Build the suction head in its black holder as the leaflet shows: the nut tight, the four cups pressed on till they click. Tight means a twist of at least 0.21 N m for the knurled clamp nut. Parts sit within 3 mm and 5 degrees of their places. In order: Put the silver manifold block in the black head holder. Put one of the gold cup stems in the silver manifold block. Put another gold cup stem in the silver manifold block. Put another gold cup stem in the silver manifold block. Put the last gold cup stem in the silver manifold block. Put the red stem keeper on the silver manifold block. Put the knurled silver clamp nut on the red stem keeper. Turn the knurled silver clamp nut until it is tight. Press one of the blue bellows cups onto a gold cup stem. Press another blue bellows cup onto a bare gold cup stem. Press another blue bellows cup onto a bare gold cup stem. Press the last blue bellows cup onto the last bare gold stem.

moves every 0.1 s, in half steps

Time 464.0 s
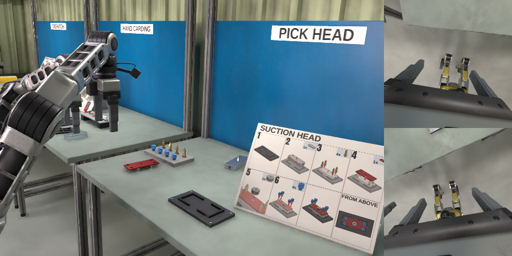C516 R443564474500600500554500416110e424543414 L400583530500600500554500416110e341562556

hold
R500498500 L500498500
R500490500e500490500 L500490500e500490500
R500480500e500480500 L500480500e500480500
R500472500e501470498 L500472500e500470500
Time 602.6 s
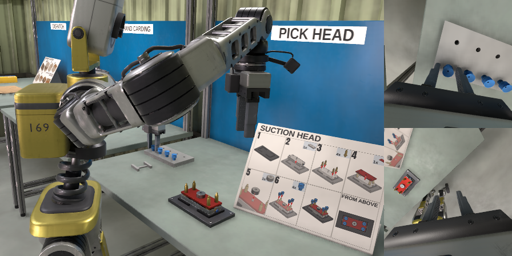C516 R529551420500600500519500402041e489519365 L459634628499600500574500432038e401551598

L500500500500500498462
hold
hold
hold
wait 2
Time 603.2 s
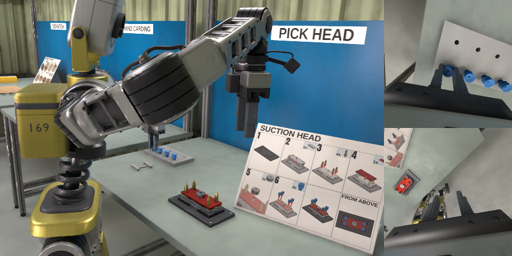C516 R529551420500600500519500402041e489519365 L459634628500600500574500432022e400551598

L500476500
L500448498
L503422488
L512412475
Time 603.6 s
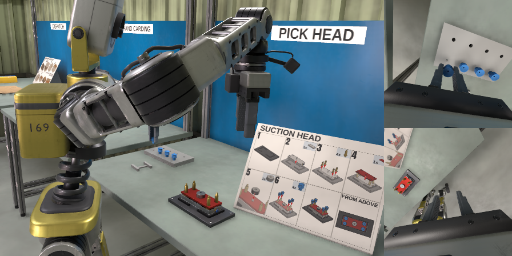C516 R529551420500600500519500402041e489519365 L460622626501600500574499432022e397552597

L526432448
L538462421500502502500
L545486403
L548496399498504500500e527498510
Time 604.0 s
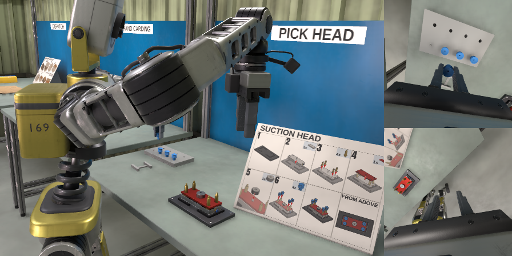C516 R529551420500600500519500402041e489519365 L468614609500600501573501431022e397550597

L548500399
L549500401498502500500
L548500399498502500500
L548500399498504500500
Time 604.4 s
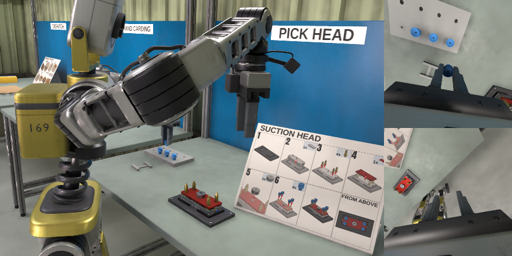C516 R529551420500600500519500402041e489519365 L478614588500600500571500430022e407548600

L547500401
L547500401500502500500
L547500401500502500500e598478503
L550500399e607474496
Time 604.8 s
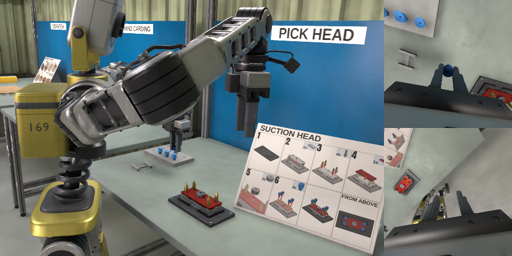C516 R529550420500600500519499402041e489519364 L489614567499600500570501429022e425544602

L547500401498504498500e609476486
L547500401
L547498401498502500500
L547500401500502500500
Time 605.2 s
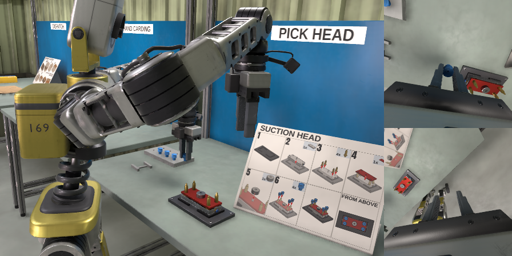C516 R529550420500600500519500402041e489519365 L499614545500600500569500427022e449540598

L548500399500504500500
L548500399
L547500401498502500500e593494435
L547500401498502498500
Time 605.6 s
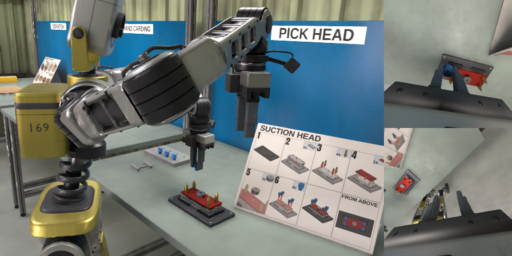C516 R529550420500600500519499402041e489519365 L508614527499600500567501426022e472539585

L547500401498504498500
L547500401
L547500403500502500500
L545502407500502500500
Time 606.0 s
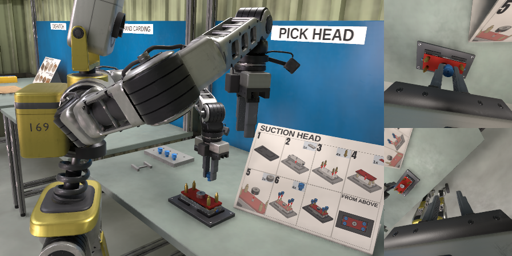C516 R529551420500600500519499402041e489519364 L519615503499600500566501425022e487540568

L535510428
L523516454498502498500
L511512481
hold
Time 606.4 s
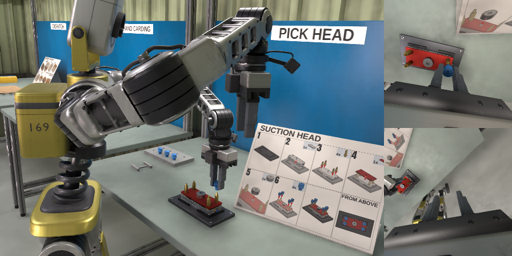C516 R529551420500600500519500402041e489519364 L523617494500600499565499424022e493543557

L500500500
hold
hold
L500504502
L500508502502500500500
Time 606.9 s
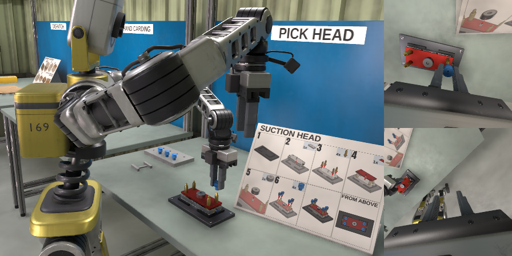C516 R529551420500600500519500402041e489519364 L523617494500600499565499424022e493543557

L500510502
L500510500
L500510502
L500510502
